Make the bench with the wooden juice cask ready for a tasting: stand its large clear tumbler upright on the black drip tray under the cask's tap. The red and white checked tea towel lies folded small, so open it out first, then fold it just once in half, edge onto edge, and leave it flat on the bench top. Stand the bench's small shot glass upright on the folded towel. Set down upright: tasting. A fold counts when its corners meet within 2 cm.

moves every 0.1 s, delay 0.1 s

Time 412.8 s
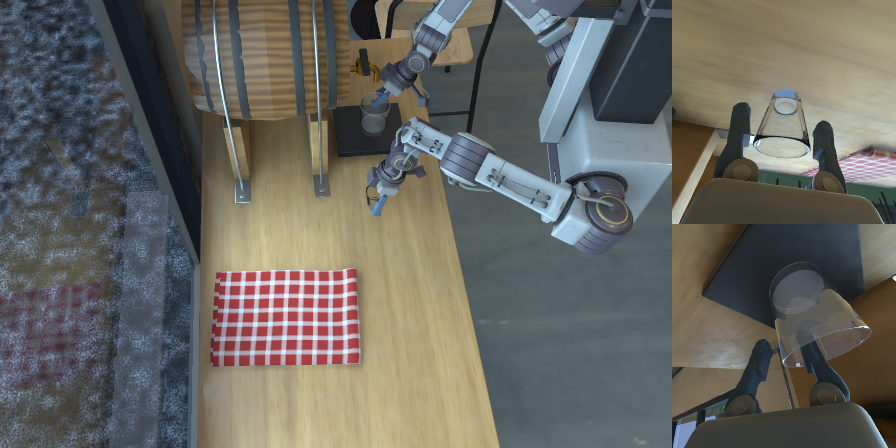C558 R525827546449586507467488406028e579726552 L522843478468595497508500400070e561752441

R507488499 L503492501e498496496
R516475498 L505484500e497490493
R532466498 L507477499e496485490
R544463498500499499500 L507473496
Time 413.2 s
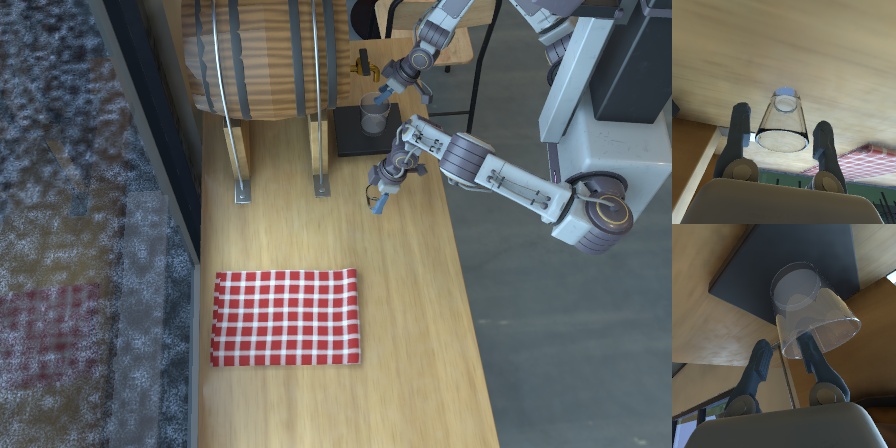C558 R528823546449586507467488406028e581723552 L523840478468595498507500400070e561751440

R547467494501495498500 L507470492
R542473488502489496500 L505469487500500500494
R532479483503483495500 L501474480
R525482480504479494503 L496480472499500500490
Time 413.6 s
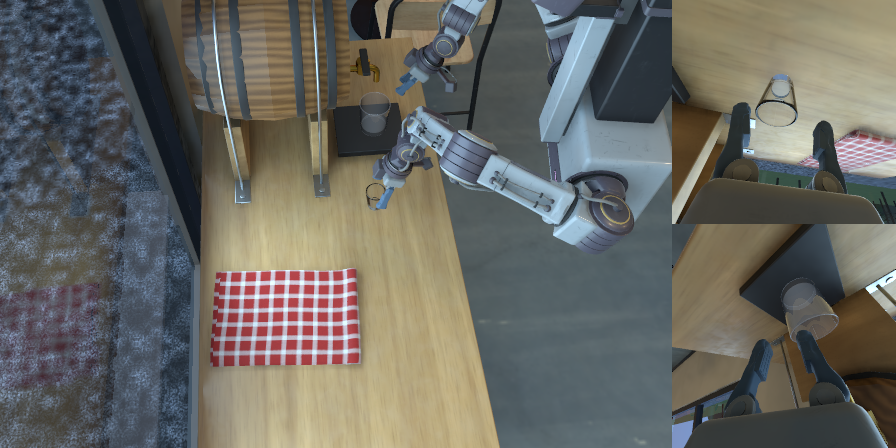C558 R541813544450587505473490404028e593712554 L525831475467595498507500400070e560744435

R520483477505476493503 L491487465
R517483475505475492500 L488492461500500500493
R516483474505475492500e516485488 L486495458
R516483474505474492500 L485498457500500499496
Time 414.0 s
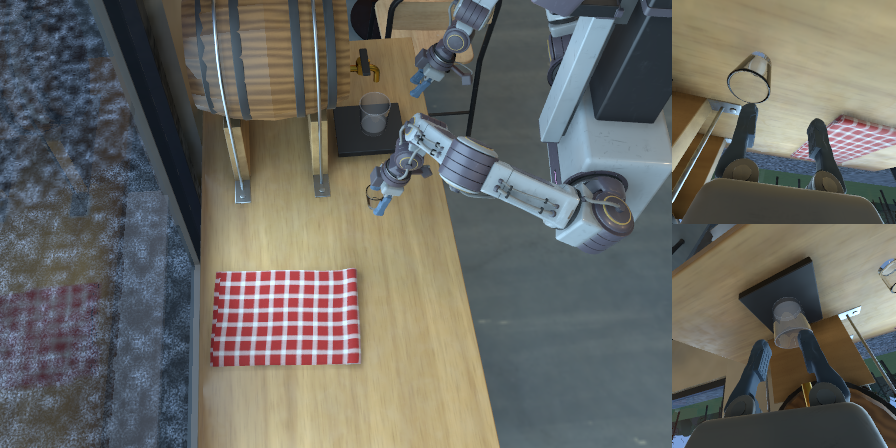C558 R548807537456590498497496400031e600706552 L522827465467594497507500400055e558738427

R516483474505474492500 L485499457
R516483474505474492500 L486501457500500498497
R516482474505474492500 L486503458500500496500
R517482474505475493503 L486505458500501494500
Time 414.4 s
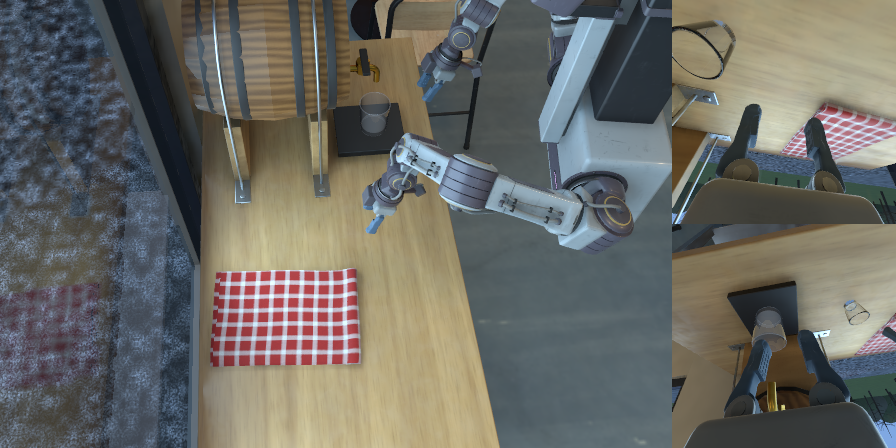C558 R553802529465593492524501403031e605702548 L518826451468595498507500400049e556736416

R517482474505475493500 L486507458500501492500
R517483474505474493500 L487510458500502490495
R516483474505474492500e511495496 L487511458500502489500
R516483474505474492500e508500506 L488513459500502488500
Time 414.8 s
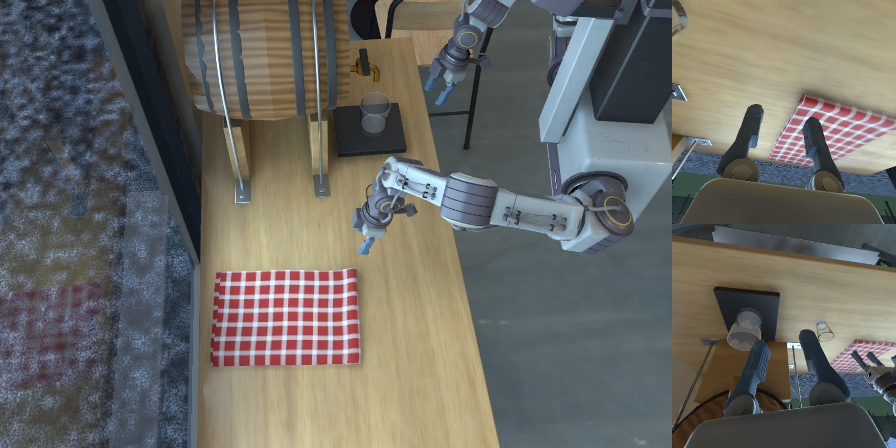C558 R558797521475596489549503413034e609698542 L514829438477597498506499400044e556736407

R516482474505475492500e505503511 L488514460501502488500
R516482474505475492500e502502507 L488514461501502488497
R516482475505475492500e501500502 L489513463501502489500
R515482476505475493503e500499497 L491512467500502491500
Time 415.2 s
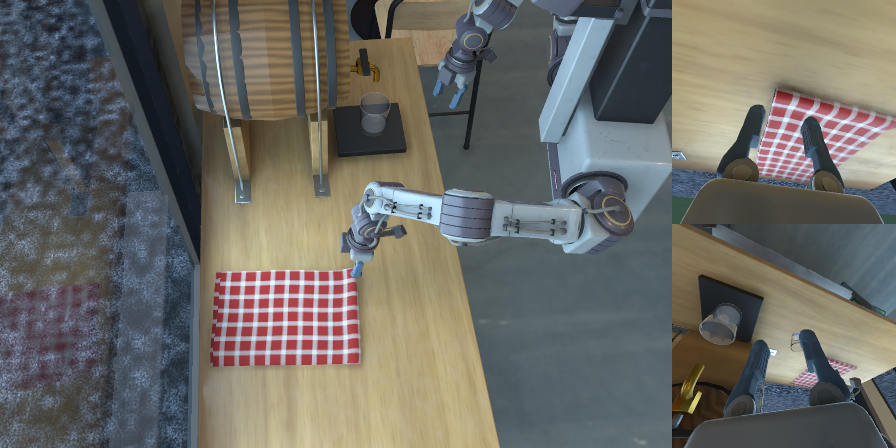C558 R563791513486598489571503430034e611698544 L510833426490599499503500400041e555740402

R514484479504478494500e498500498 L492511472500501492500
R511487482503482495500e496501500 L493509477500501493500
R507492488502488496500e495502502 L495506484
hold
